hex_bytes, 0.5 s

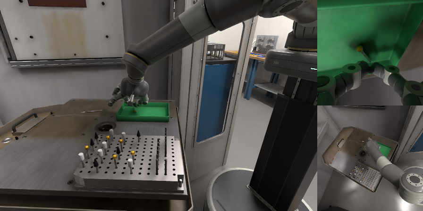R -119 311 716, -18 81 55, -97 -24 4, 1, tips 0 -13 175, 30 99 174, 0 11 178, -30 98 174. Base. Camera 359, 0 41 91, 100 0 0

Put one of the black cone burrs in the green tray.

8407F482A7FF7F57FDF038007908138007D98178008858228007D281A800800800
